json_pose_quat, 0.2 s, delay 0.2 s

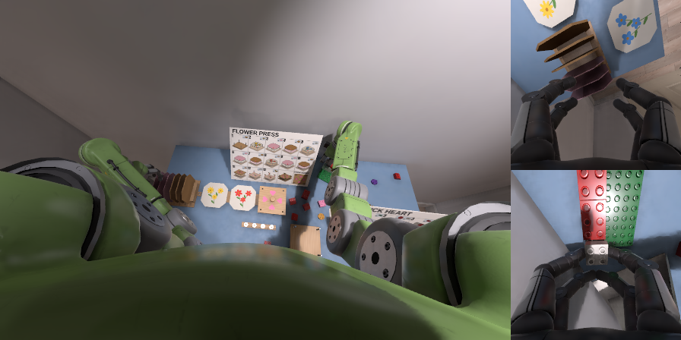R 561 -326 853, 1 0 -100, -89 45 -1, 25, tips 18 -19 146, 18 22 147, -18 5 142, -18 -6 142. L 291 473 991, -1 0 -100, -89 45 0, 58, tips 19 37 146, 18 -37 147, -18 -37 147, -18 37 146. Base. Camera 93 7 1666, 41 4 -91, 11 -99 0
{"right": {"position": [0.561, -0.326, 0.853], "rotation": [0.002, -0.526, 0.850, -0.004], "gripper": 0.025, "thumb": [0.018, -0.019, 0.146], "index": [0.018, 0.022, 0.147], "middle": [-0.018, 0.005, 0.142], "ring": [-0.018, -0.006, 0.142]}, "left": {"position": [0.291, 0.473, 0.991], "rotation": [0.003, 0.525, -0.851, -0.001], "gripper": 0.058, "thumb": [0.019, 0.037, 0.146], "index": [0.018, -0.037, 0.147], "middle": [-0.018, -0.037, 0.147], "ring": [-0.018, 0.037, 0.146]}, "base": [0.000, 0.000, 0.000]}

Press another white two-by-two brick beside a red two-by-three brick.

{"right": {"position": [0.560, -0.330, 0.847], "rotation": [0.007, -0.526, 0.851, -0.008], "gripper": 0.010, "thumb": [0.018, 0.009, 0.133], "index": [0.018, -0.018, 0.127], "middle": [-0.018, -0.015, 0.129], "ring": [-0.018, 0.014, 0.129]}, "left": {"rotation": [0.003, 0.525, -0.851, 0.000], "gripper": 0.057}}
